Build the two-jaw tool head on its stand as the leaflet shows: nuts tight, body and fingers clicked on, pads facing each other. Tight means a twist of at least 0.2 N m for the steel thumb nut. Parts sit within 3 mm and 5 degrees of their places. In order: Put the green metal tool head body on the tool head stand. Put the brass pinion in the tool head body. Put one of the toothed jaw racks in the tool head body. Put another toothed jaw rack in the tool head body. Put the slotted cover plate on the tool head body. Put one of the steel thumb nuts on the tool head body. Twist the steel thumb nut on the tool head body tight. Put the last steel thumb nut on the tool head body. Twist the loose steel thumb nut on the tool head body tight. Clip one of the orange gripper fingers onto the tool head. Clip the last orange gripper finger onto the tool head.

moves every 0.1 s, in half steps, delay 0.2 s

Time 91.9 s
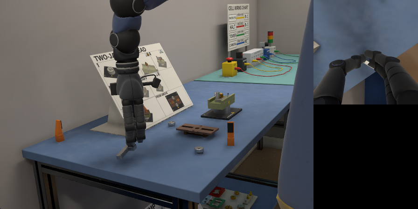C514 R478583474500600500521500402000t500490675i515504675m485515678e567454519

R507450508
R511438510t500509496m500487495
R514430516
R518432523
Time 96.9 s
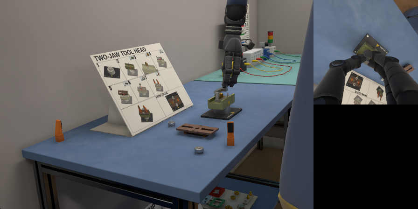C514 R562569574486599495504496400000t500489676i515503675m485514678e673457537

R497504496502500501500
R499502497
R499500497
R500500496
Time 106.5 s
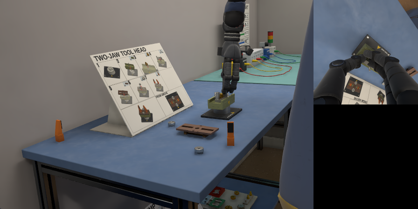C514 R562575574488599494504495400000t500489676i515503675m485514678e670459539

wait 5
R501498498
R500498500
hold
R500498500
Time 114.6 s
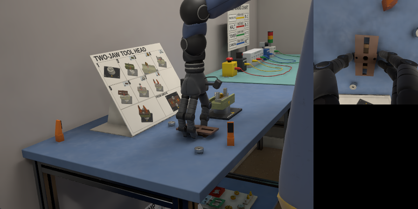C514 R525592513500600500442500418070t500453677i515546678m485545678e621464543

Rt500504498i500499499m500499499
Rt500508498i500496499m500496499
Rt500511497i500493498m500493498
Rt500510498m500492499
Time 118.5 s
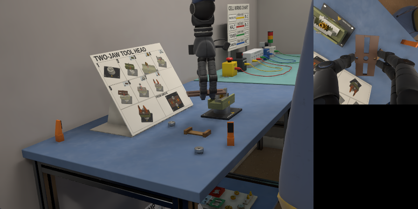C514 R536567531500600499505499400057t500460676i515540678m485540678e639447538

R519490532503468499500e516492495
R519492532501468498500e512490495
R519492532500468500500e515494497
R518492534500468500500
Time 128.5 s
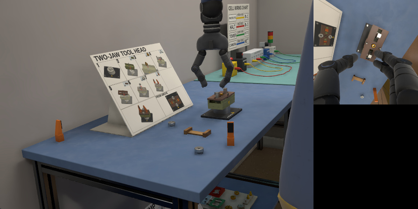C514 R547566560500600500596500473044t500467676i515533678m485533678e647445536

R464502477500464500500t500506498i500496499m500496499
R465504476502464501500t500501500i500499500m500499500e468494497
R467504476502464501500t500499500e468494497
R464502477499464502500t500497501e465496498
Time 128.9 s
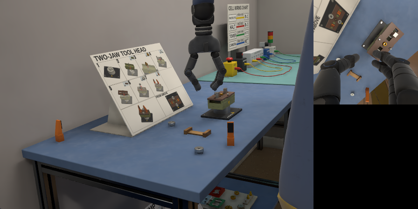C514 R538567555500600500600500504033t500472676i515528678m485528678e639444536

R464504479499464502500
R466504478500464500500
R466504478500464500500
R466504478500464500500
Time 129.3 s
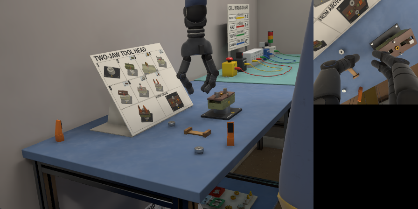C514 R531569551500600500595500530033t500471676i515527678m485527678e632442535

R466504478500464500500
R465502480500464500500
R464502479500464500500
R464504477500464500500
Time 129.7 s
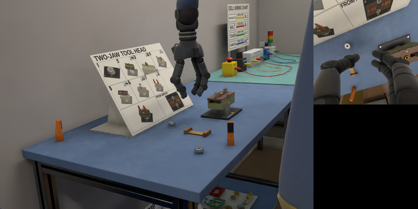C514 R523570547500600500583500555033t500471676i515527678m485527678e624440534

R465504476501464503500
R466506478501464503500e466496492
R468512479500466500500
R467522481500470500500
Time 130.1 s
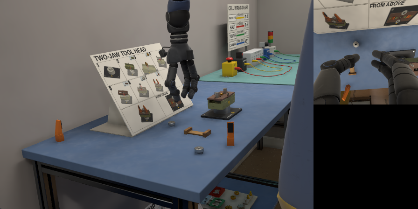C514 R516571543500600500565500576033t500471676i515527678m485527678e616439532

R470534485500476500500
R474542489500482500500
R480540490500488500500
R487530491501492503500
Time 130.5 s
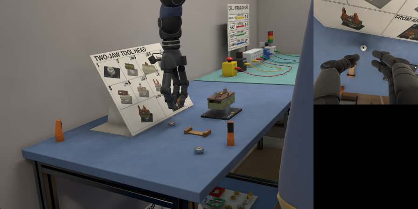C514 R509577539500600500546500589033t500471676i515527678m485527678e607440530

R494514495
hold
R499496497500500500500
hold
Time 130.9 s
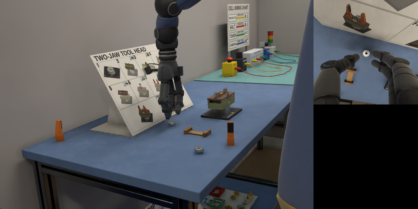C514 R506584538500600500540500592033t500471676i515527678m485527678e603444531

hold
hold
hold
R499502497
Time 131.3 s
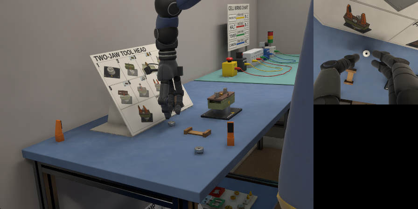C514 R506584538500600500540500592033t500471676i515527678m485527678e603444531

R499506497
R499512497
R499518497e500532513
R499520497e502542519
R501520498e500542518
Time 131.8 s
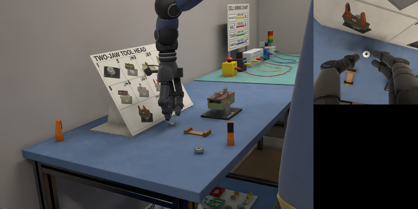C514 R506585538500600500540500592033t500471676i515527678m485527678e602445532

R499514497
R500512496
hold
hold
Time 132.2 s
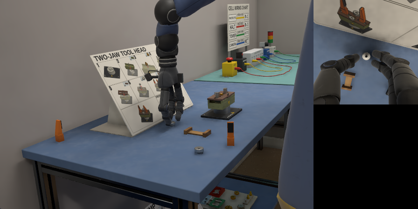C514 R506590538500600500540501592033t500471676i515527678m485527678e603452535

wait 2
R499498497
R499500497
R499502497
R499502497
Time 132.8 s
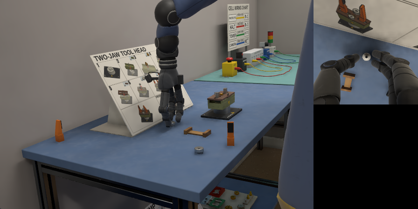C514 R506591538500600500540500592033t500471676i515527678m485527678e603453535

R499502497
R499502497
R501502498
R501502498
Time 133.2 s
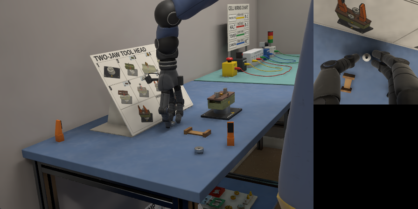C514 R506592538500600500540500592033t500471676i515527678m485527678e603453535

hold
R499498497
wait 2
Rm500500501
Ri500501501
hold
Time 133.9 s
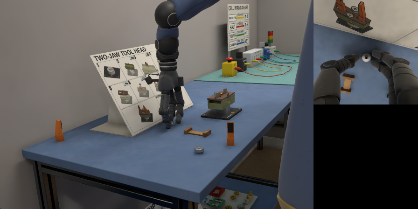C514 R506593538500600500540500592033t500471676i515527678m485527678e603454535

Rt500504500i500496500m500496500
Ri500495500m500494500
Rt500504500i500494500
Rt500504500i500495500m500495500
Rt500504500i500495500m500495500
Rt500504500i500495500m500495500
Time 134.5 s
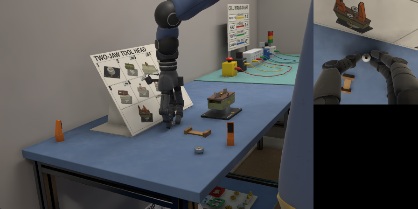C514 R506593538500600500540500592025t500475676i515523678m485522678e602453535

Rt500504500i500495500m500495500
Rt500504500i500495500m500495500
Rt500499500i500499500m500495500
Rt500502499i500498499m500498499
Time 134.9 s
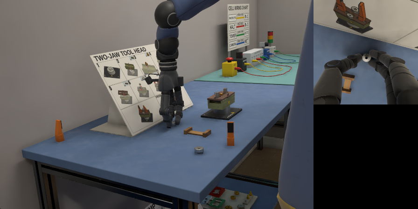C514 R506593538500600500540500592016t500479677i515518678m485518678e602453535

Rt500505498i500496498m500497498
Rt500509497i500494498m500496498
Rm500495498
hold
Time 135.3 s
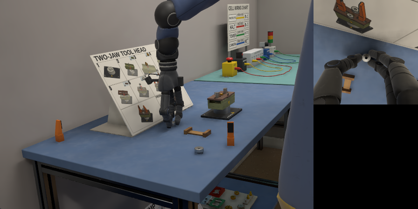C514 R506593538500600500540500592016t500479676i515517678m485516678e602453535

hold
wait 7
R499494497
R499492497
R499488497
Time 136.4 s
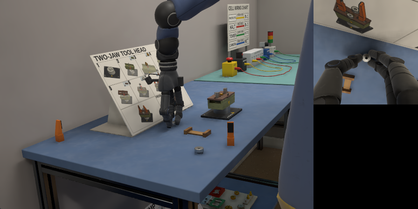C514 R506593538500600500540500592014t500480676i515517678m485516678e603454535

R501484498
R501480498
R499480497
R499482497
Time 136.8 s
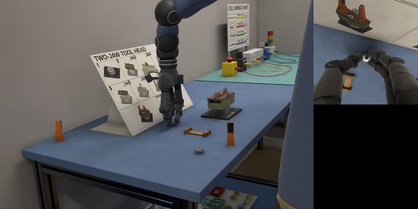C514 R506590538500600500540500592014t500480676i515517678m485516678e603452535

R500484496
R500488496
R499490497
hold
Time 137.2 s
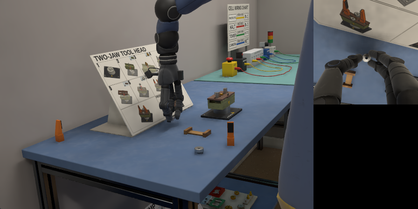C514 R506587538500600500540500592014t500480676i515517678m485516678e604450534

hold
hold
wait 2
R503488499
R507478499
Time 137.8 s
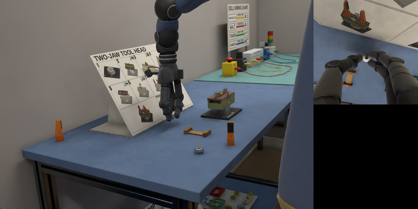C514 R506586538500600500540500592014t500480676i515517678m485516678e604450534

R511468501
R514460503
R516454504
R520452506
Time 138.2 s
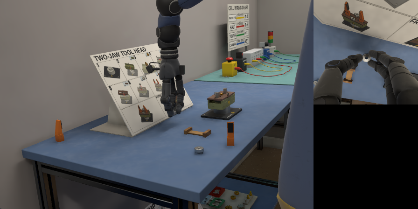C514 R508582539500600500540500592014t500480676i515517678m485516678e606448534

R521452508
R521456511
R526466515
R531472518500498500500
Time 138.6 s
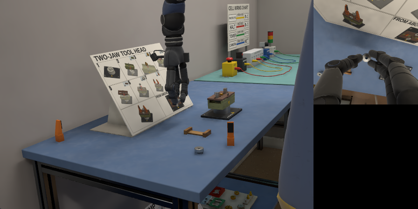C514 R512572541499600500540500592014t500480676i515517678m485516678e613442533

R534480522500496500500e528488498
R538484526501496498500
R540486527
R540490527500498500500
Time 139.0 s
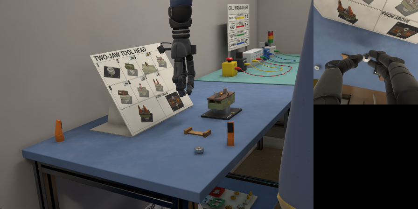C514 R518568545499600500539501592014t500480676i515517678m485516678e620438532

R542492528500496500500
R544490529
R542490528501496498500
R541490530
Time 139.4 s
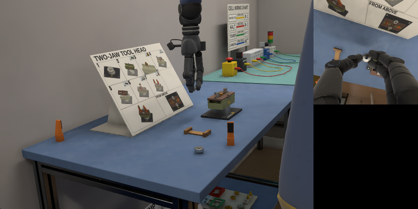C514 R528566552499600500536500593014t500480676i515517678m485516678e628437532

R541492530501496498500
R541494530
R542496528500498500500
R540498527500496500500e536518509
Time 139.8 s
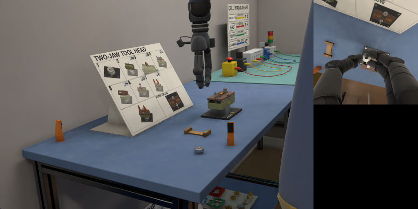C514 R538564560500600500534500594014t500480676i515517678m485516678e636437533

R538500526e537532515
R534504522
R526504515
R518502509
